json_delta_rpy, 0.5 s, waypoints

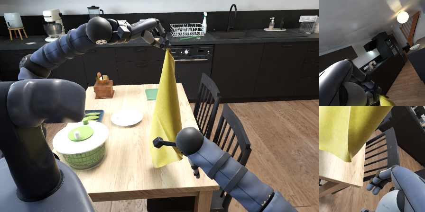R 471 -99 944, 6 -16 -98, 93 37 0, 34, tips 15 22 124, 24 72 125, 6 71 125, -10 40 67, -21 39 60. L 549 115 1315, 64 -29 -71, -71 13 -69, 0, tips 14 -41 125, 24 -50 126, 5 -47 126, -10 -43 56, -22 -41 51. Camera -8 -354 1488, 65 58 -49, 66 -75 -1

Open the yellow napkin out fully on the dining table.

{"right": {"position": {"x": -0.2, "y": -0.5, "z": 0.1}, "thumb": {"thumb_x": 0.1, "thumb_y": -0.4, "thumb_z": 0.0}, "index": {"index_x": 0.0, "index_y": 0.2, "index_z": 0.0}, "middle": {"middle_x": 0.0, "middle_y": -0.6, "middle_z": 0.1}, "ring": {"ring_x": 0.0, "ring_y": 0.0, "ring_z": 0.1}, "little": {"little_x": 0.2, "little_y": 0.0, "little_z": 0.1}}, "left": {"position": {"x": -0.4, "y": -0.7, "z": 0.6}, "rotation": {"roll": -0.1, "pitch": -0.2, "yaw": -0.8}, "thumb": {"thumb_x": 2.5, "thumb_y": -17.1, "thumb_z": -6.3}, "index": {"index_x": -2.9, "index_y": 8.2, "index_z": -2.8}, "middle": {"middle_x": -0.3, "middle_y": 7.1, "middle_z": -3.8}, "ring": {"ring_x": -0.3, "ring_y": 0.4, "ring_z": 0.2}, "little": {"little_x": 0.6, "little_y": 0.6, "little_z": 0.6}}}
